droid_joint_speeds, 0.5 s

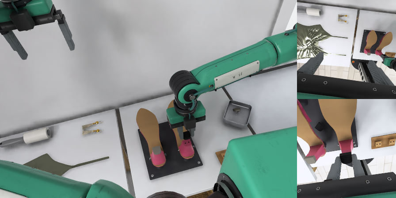R joints 82 1 -98 98 -93 83 -86, 412 132 971, -11 -1 -99, 8 -100 0, 27. L joints 119 68 -90 96 104 -115 31, 518 462 1320, 0 0 -100, 0 -100 0, 110. Torso joints 725. Camera 30 248 1612, 66 -2 -75, -16 -98 -12

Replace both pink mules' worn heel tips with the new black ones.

[-0.04, -0.01, -0.04, 0.02, -0.05, -0.03, 0.03, 0.84, 0.00, 0.00, 0.00, 0.00, 0.00, 0.00, 0.00, 0.00, 0.000]
